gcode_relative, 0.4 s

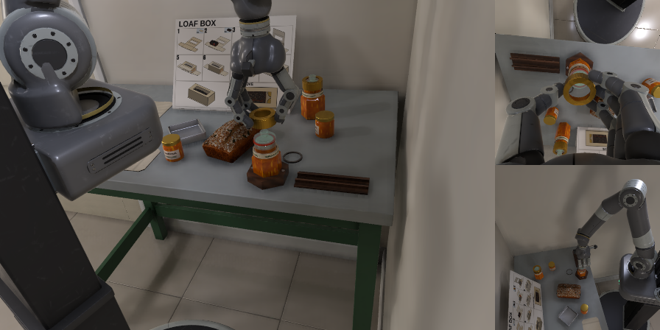R 415 -88 178, 0 0 -100, -39 92 0, 52, tips 0 -35 176, 30 27 177, 0 40 179, -30 28 177. Base. Camera -179 -592 568, 60 58 -56, 63 -76 -11

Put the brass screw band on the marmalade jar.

G91 G1 X-0.7 Y0.7 Z-5.3 A-0.1 B0.0 C3.2 S38.1
